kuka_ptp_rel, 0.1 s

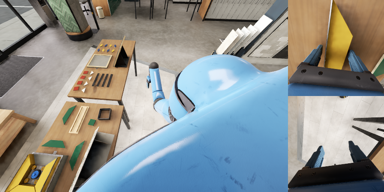R joints 35 24 82 0 -107 -19, 486 -501 209, 0 0 -100, 28 96 0, 74. L joints 87 18 60 0 -78 46, 107 666 34, 0 0 -100, -74 -68 0, 78. Torso joints 845. Base. Camera 83 -46 942, 41 -36 -84, -66 -75 0

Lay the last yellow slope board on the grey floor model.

L: PTP_REL {A1 -0.01, A2 0.05, A3 -0.02, A4 0.00, A5 -0.05, A6 0.01}
